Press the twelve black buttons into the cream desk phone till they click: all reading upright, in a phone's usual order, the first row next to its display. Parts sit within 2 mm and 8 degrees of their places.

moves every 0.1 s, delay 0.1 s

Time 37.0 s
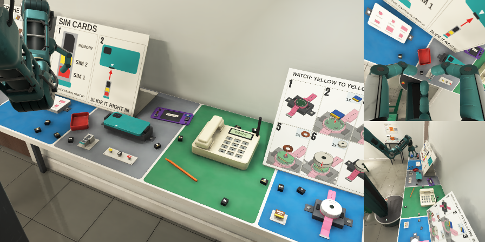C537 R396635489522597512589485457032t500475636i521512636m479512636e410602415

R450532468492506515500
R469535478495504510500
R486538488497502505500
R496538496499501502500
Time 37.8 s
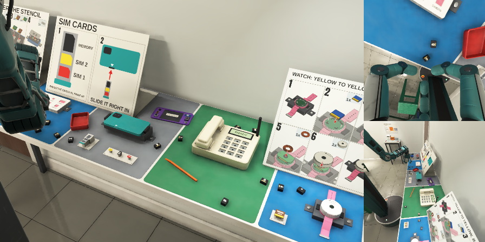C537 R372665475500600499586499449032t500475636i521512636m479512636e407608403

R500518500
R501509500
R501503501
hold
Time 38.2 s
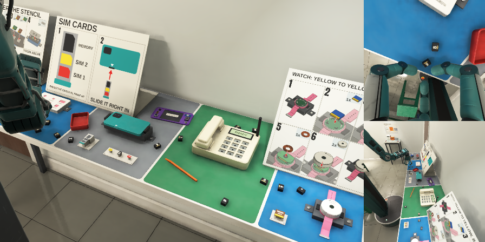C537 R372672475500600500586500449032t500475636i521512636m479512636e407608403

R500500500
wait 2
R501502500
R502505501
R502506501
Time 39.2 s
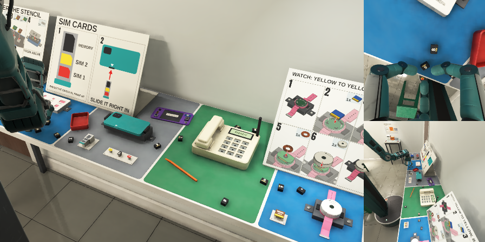C537 R373675475500600500586500449032t500475636i521512636m479512636e408608404

R501505501
R501505501
R501506501
R501506501
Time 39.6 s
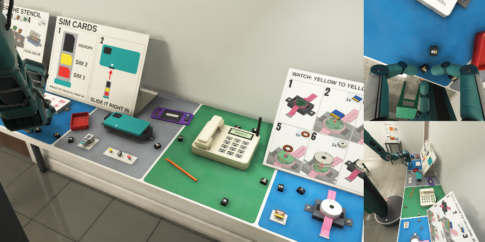C537 R373677476500600500586500449032t500475636i521512636m479512636e408608405

R501506500
R500506500
R500505500
R500504500
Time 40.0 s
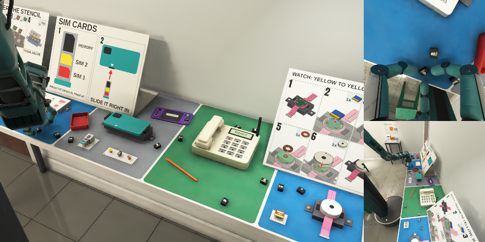C537 R373679476500600500586500449032t500475636i521512636m479512636e408607406

R500503500
R500503500
hold
hold
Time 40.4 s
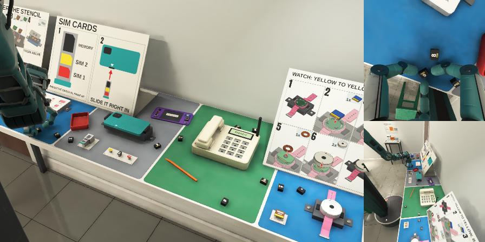C537 R373681476500600500586500449032t500475636i521512636m479512636e407607406

hold
Rt500505500i496497500m504498500
hold
Ri496497500m504498500
Rt500503500i495497500m504498500
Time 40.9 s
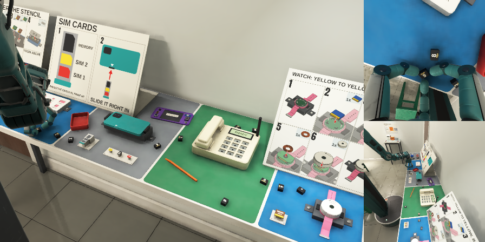C537 R373681476500600500586500449025t500480636i518510637m482510636e407607406

Rt500503500m504498500
Rt500503500i496497500m504498500
Rt500504500i495497500m504498500
Rt500501500m502499500
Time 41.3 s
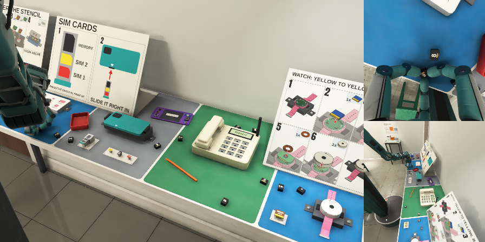C537 R373681476500600500586500449016t500482637i513508637m486508637e407607406

Ri499499499
Rt500502497i496498496m505497496
Rt500504496i495497495m506496495
Rt500504497
Rt500505497i496498498m506496496
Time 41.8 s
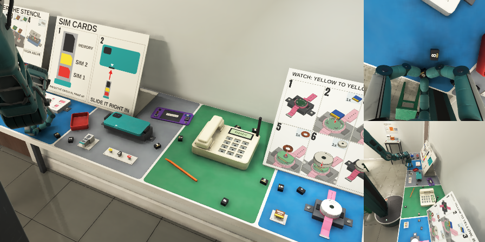C537 R373681476500600500586500449014t500482636i511506635m486508637e407607406

hold
Rm506496496
Rm506496496
hold
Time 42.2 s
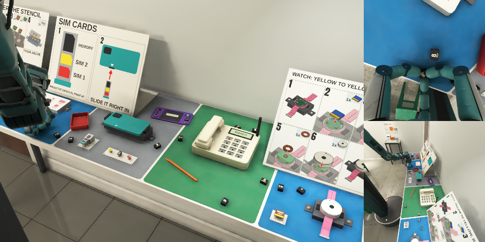C537 R373681476500600500586500449014t500482636i511506636m486508637e407607406

R500498500
R500495500
R501488499500498500500
R502477499500495500500
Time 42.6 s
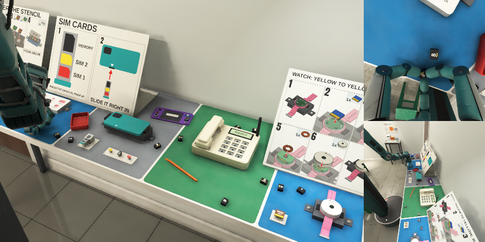C537 R373680476500600500586500449014t500482636i511506636m486508637e407607406

R505466499500488500500t500506497i497498498m506495495
R510459498501478500500i497497498m506495495
R516460496503469501500i496497498m507494495
R519468493506461501500t500507496i495497497m508494494
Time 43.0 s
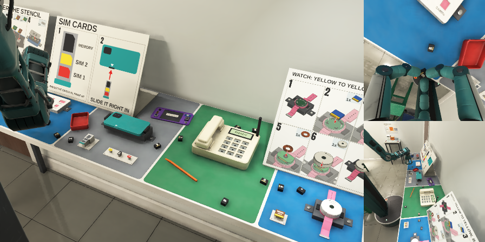C537 R376665475500600502595501470014t500482637i511506636m486508637e409608405

R521479491510457500500t500507495m508493494
R521490490515456499500m508493494
R521498490520456497500m508493494
R521501490524456495500m508493493
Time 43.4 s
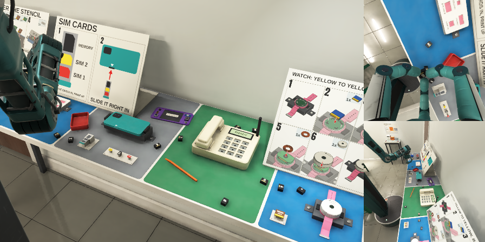C537 R385658472495598519595499530014t500482637i511506636m486508637e414609403

R520501490526457491500m508493493
R519501490526459487500m508493493
R519501491525461482500m508493493
R519500491524463478500i496497497m508492493
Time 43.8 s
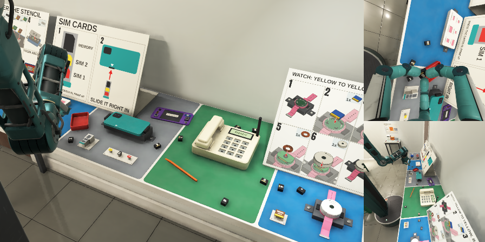C537 R393658469488587549560467573014t500482637i511506636m486508637e417614391

R519500491521465475500i496497497m508492493
R519500491516466472500m508492493
R519500492511467470500m508492493
R520500493507467468500i496497498m508492493
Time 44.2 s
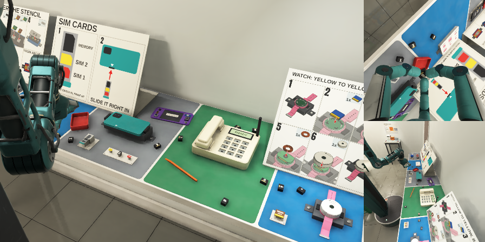C537 R401657465488575565501435576014t500482637i511506636m486508637e418616379

R520501494502467467500i497497498m508492493
R520501494496467467500i497497498m508492493
R520500494491466468500i497497498m508492493
R519500494486464470500i497497498m508492493
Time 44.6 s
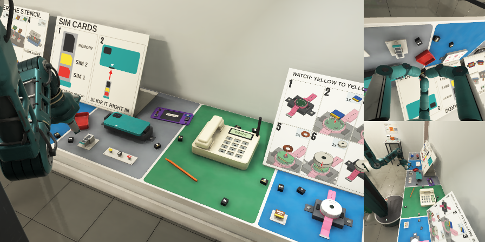C537 R410658462493580560439449561014t500482637i510506636m486508637e418617375

R519500494482462473500i497497498m508492493
R519499494479461476500i497497498m508492493
R519498494478460480500i497497498m508492493
R519499494478459485500i497497498m508492493
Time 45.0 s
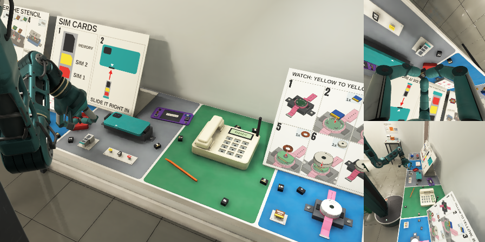C537 R418658459499594534403491523014t500482637i510506636m486508637e416616380

R517500495480462491500i497498498m508492493
R515500496483468495500i498498498m508492493
R511499497487477497500i498498498m508491493
R506499498491487499500i498498498m508491493
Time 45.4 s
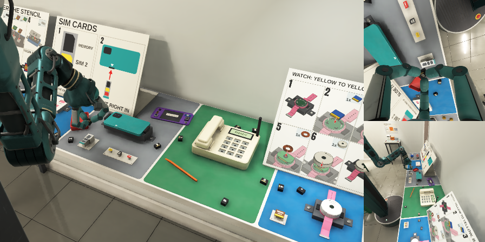C537 R425658456500600506404501473014t500482637i510506636m486508637e417615384

R502500499495494500500i498498498m508491493
Ri498498499m508491493
Ri498498499m508491493
Ri498498499m508491493
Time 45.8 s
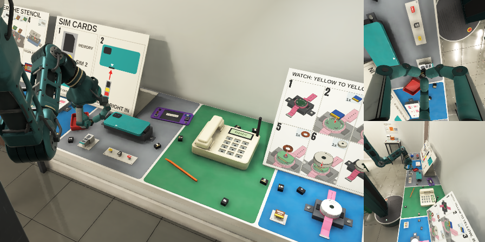C537 R426658456500600500406500465014t500482637i510506636m486508637e417615386

Ri498498498m508491493
R500498500i498498498m508491493
R500492500t500508495i498498498m508491493e500492499
R500483500i498498499m508491493e500483499
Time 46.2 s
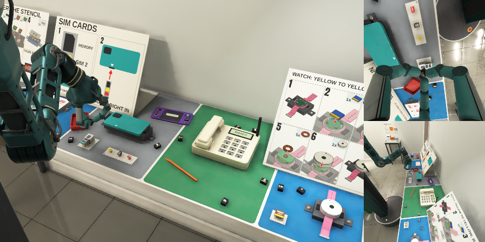C537 R426657456500600500406500465014t500482637i510506636m486508637e417615386

R500477500i498498499m508491493e500478500
R500476499i498498499m508491493e500478500
R500478500i499498498m508491493e500478500
R500485500i499498498m508491493e500481499
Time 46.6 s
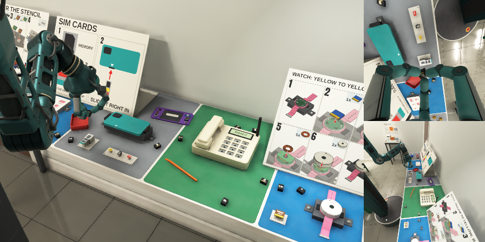C537 R426647456500600500406500465014t500483637i510506637m486508637e417607386

R500493500i499498498m508491493
Ri499498499m508491493
R500500500i499498499m508491493
Ri499498499m508491493
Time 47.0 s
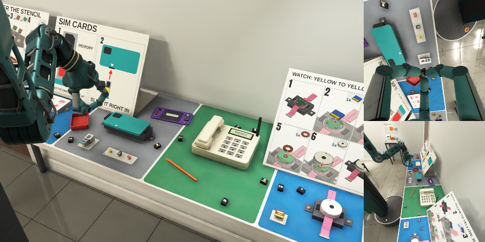C537 R426645455500600500406500465014t500483637i510506636m486508637e417602386

Ri499498499m508491493
Ri499498499m508491493 B501500499
Ri499498499m508491493 B504500492
Ri499498499m508491493 B509500479
Ri499498499m508491493 B516499464
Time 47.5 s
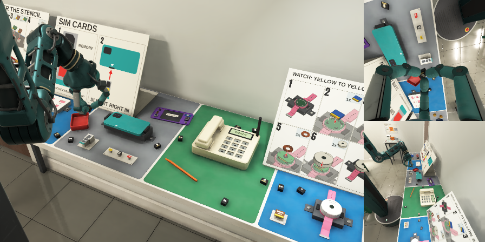C537 R428645456500600500406500467014t500483637i510506636m486508637e417602386

R502501502i499498499m508491493 B522499450
Ri499498499m508491493 B528499441
Ri499498499m508491493 B531498433
Ri499498499m508491493 B534498425
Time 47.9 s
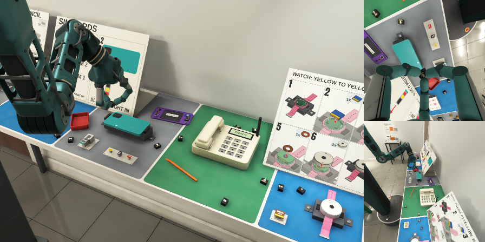C537 R446645463500600500402500481014t500483637i510506636m486508637e424602394

Ri499498500m508491493 B535497422
R501499499i499498500m508491493 B535497423
Ri499498499m508491493 B534498427
Ri499498499m508491493 B531498435
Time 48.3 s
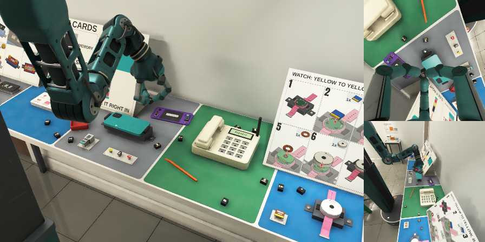C537 R476645467500600500400500503014t500483637i510506637m486508637e439602405

Ri499498499m508491493 B528498441
Ri499498499m508491493 B522499450
Ri499498499m508491493 B516499465
R498499499i499498499m508491493 B510499478
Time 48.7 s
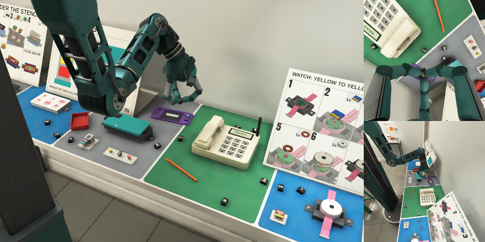C537 R497645466500600500402500519014t500483637i510506637m486508637e451602411

Ri499498499m508491493 B506500491
Ri499498499m508491493 B513500495
R498500500i499498499m508491493 B527499492
Ri499498499m508491493 B542499487
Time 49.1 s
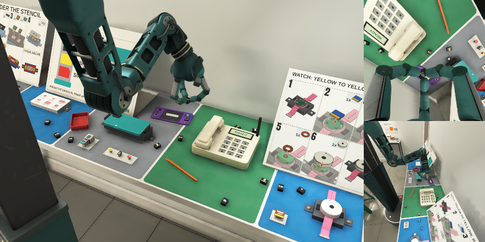C537 R502644466500600500403500523014t500483637i510506637m486508637e456602413

Ri499498499m508491493 B547499487
Ri499498499m508491493 B544499488
Ri499498499m508491493 B532500490
Ri499498499m508491493 B515500496
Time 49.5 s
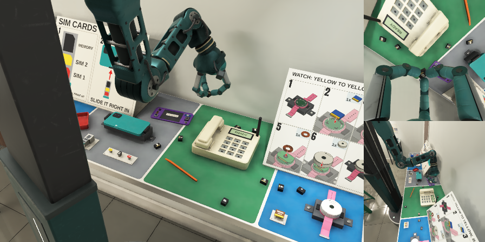C537 R520646478499600500404499527014t500483637i510506637m486508637e469602425

Ri499498499m508492493
Ri499498499m508492493
Ri499498499m508492493
Ri499498499m508492493
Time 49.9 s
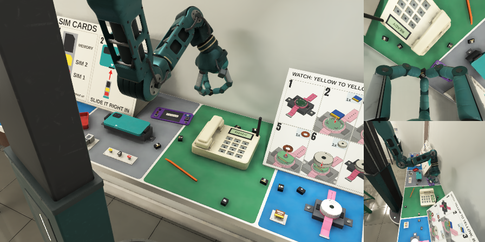C537 R519644478500600500404500527014t500483637i510506637m486508637e472602427

Ri499498499m508492493
Ri499498499m508492493
Ri499498499m507492493
Ri500498499m507492493
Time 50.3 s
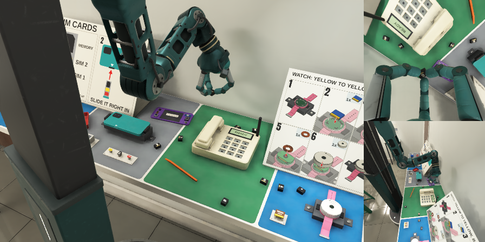C537 R521645479500600500404500527014t500483637i510506637m486508637e472602427

Ri500498499m507492493
Ri499498499m507492493
R502501501500501500500i499498499m507492493
R503500499500502500500i499498499m507492493
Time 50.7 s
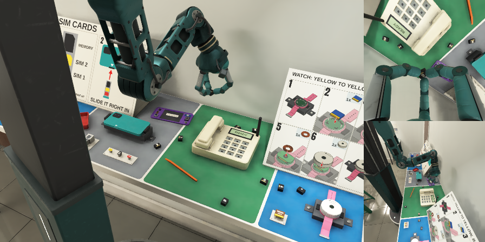C537 R520645478500600500404500527014t500483637i510506637m486508637e472602427

R505500493500507500500i500498499m507492493
R509499487500514500500i500498499m507492493
R514500479500523500500i499498499m507492493
R520501472500531500500i500498500m507492494
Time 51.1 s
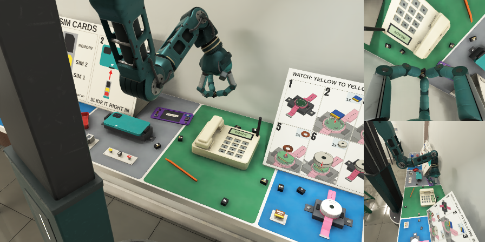C537 R523645475500600500409500541014t500483637i510506636m486508636e473602427

R525506466499537500500i500498500m507492494
R527513463499540500500i499498500m507492494
R528521463499541500500i499498499m507492494
R528527463500540500500i499498499m507492494
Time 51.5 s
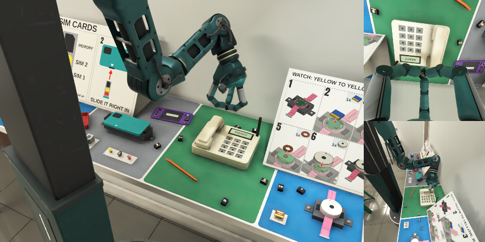C537 R533649460500600500443500582014t500483637i510506637m486508637e478602427

R525532467500536500500i500498499m507492494
R521534473499530500500i500498499m507492494
R515532481499521500500i500498499m507492494
R508527490499512499500i500498499m507492494
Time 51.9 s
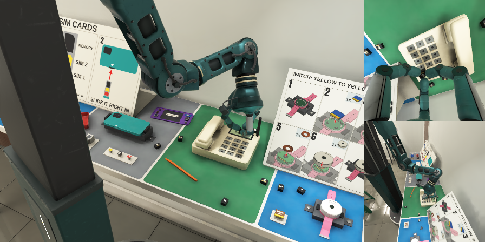C537 R543662447499600500488500599014t500483637i510506637m486508637e486600427

R503520496500505499500i500498499m507492494
R500511499i500498499m507492494
R500504500t500505496i500499499m505494495
Ri500499500m505494496
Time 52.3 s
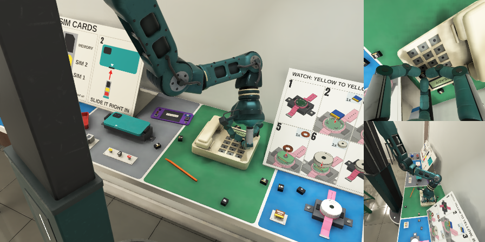C537 R545669445500600500495500600014t500483637i510506636m486508637e489599428

Ri500499500m505494496
Rt500504497i501500500m504496497
Rt500504498i498499498m504496497
R500501500m504496497
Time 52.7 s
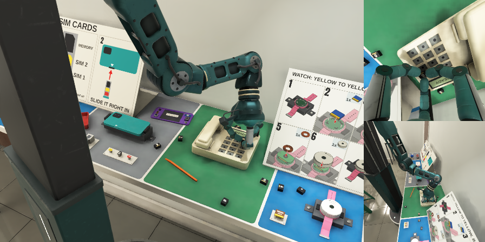C537 R545669446500600500495500600014t500483636i510506636m486508637e489599428

R499503500500501502500i499499499m504496497
R499504500501501503500i498499498m505495496
R500504499502500503500t500505497i497498498m505495496
R500504499502500503500m506494496
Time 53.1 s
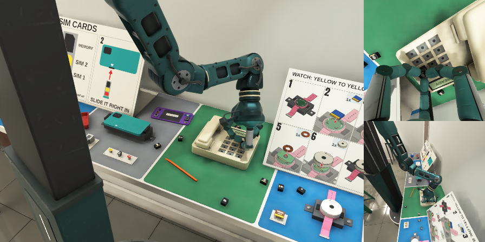C537 R544670446497600501496499600014t500483637i510506636m486508637e490598428

R500503500m506494496
R500502500t500506496i497498497m506494495
R500502500m506494495
R500503500i496498497m506494495
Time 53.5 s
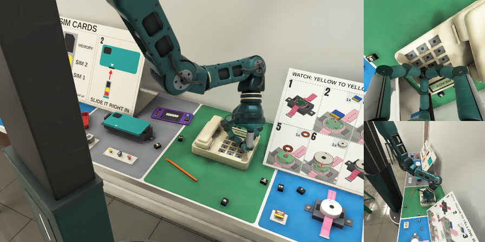C537 R544672445495600502496497600014t500483637i510506636m486508637e492598428

R500503500m507494494
R500503499m507494494
R500503500m507494494
R500504500t500507496m507493494
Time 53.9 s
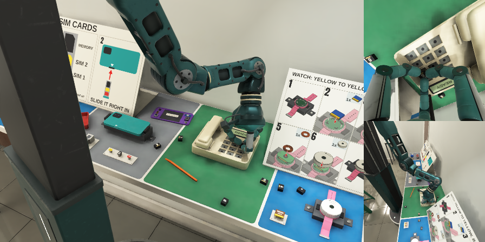C537 R544673445495600502496497600014t500483637i510506635m486508637e492598429

R500499500i495497497m508493494
R500499500t500507496m508493494
Rm508493494
Rm508493493
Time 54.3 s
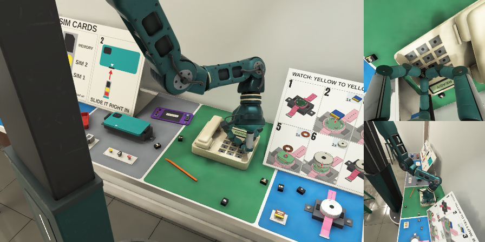C537 R544673445495600502496497600014t500483637i510506636m486508637e492598429

Rm508493493
Rt500507495m508493493
R500501500m508493493
R500502500m508493493
R500503500m508493494
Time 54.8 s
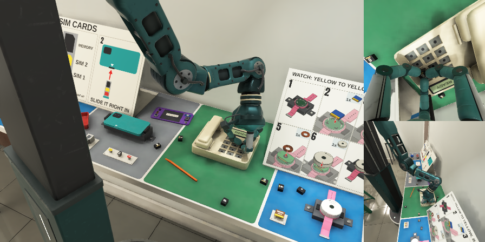C537 R544673445495600502496497600014t500483637i510506636m486508637e492598429

R501505500m508493494
R501506500m508493494
R500506500m508493494
R501501500t500507496m508493494
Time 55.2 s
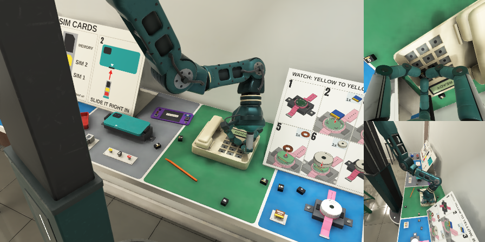C537 R544673445495600502496497600014t500482636i510506635m486508636e492597429

Rm508493494
R501501500m508493494
Rm508493494
Rm508493494
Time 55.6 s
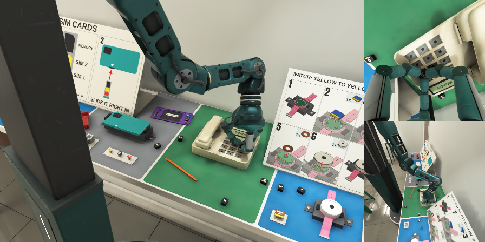C537 R544673445495600502496498600014t500482636i510506636m486508636e492598429

Rm508493494
Ri496497497m507493495
Rt500503499i498499499m503497498
Rt500499500i501500500m500500501
R500501500m499501500
Rt500498500i502501500m498501500
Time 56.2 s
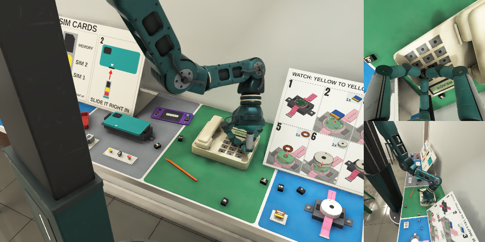C537 R544673445495600502496497600014t500482636i510506636m486508637e492598429

Rt500497500i503502500m497502500
Rt500497500i503502500
Rt500499500i506503500m498501500
hold
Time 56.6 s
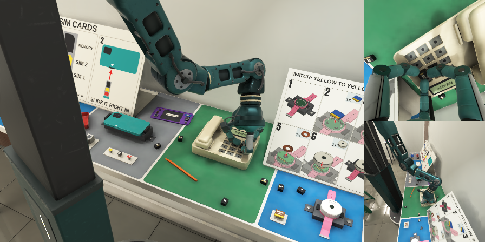C537 R544674445495600502496497600021t500479636i513508636m483510637e492598429

Ri504502501
hold
R500497500
R500493499500499500500
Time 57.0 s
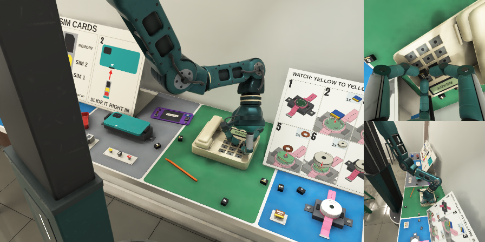C537 R544673445495600502496497600024t500479636i518510636m483510636e492598429

R501482493500497500500
R503471484500494500500t500499500m499501500
R507468470500488499500t500498500i502501500m498501500
R513471457500481498500m498501500
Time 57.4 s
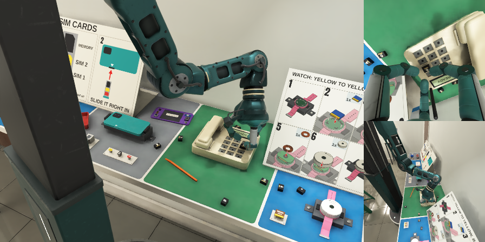C537 R545665441495600503489497599025t500479636i518510637m482510637e489599426

R521481449500476498500
R529492447500473498500
R539503451499471498500
R549510457499471498500
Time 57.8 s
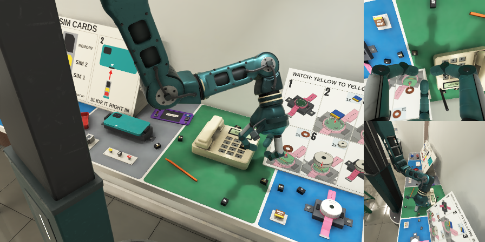C537 R555658420497600502456497590028t500478636i519511637m481511637e485601418

R553520468499473498500
R552531478499476497500
R541535486499482497500
R526533493500489498500
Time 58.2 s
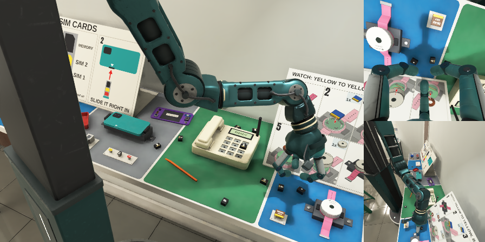C537 R576668408498600500426499568028t500478636i519511637m481511637e497597415

R512525498500494498500
R504515500
hold
hold
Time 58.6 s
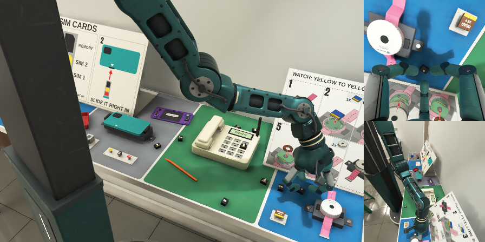C537 R581677406500600500421500562028t500478636i519511637m481511637e506593414

hold
R500502500
R500505500
R499506500
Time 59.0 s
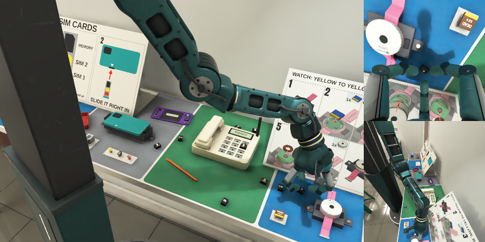C537 R581677406500600500421500562028t500478636i519511637m481511637e506593414

R499506501
R499505501
R499506500
R500506500
